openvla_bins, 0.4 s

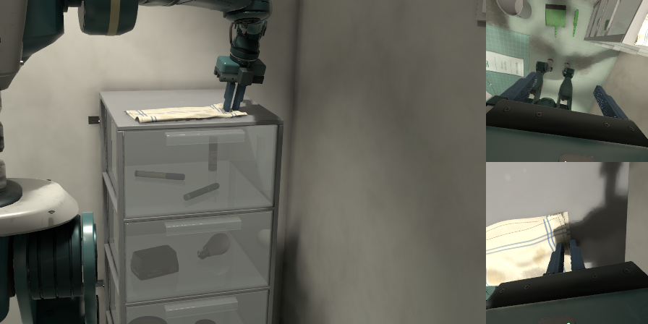R -28 -136 1570, -22 85 48, 90 -1 43, 13. L -429 -275 1162, -4 95 30, 95 -6 30, 110. Camera 564, 4 -95 -29

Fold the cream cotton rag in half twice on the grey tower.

125 128 126 128 128 129 19 128 128 128 128 128 128 255
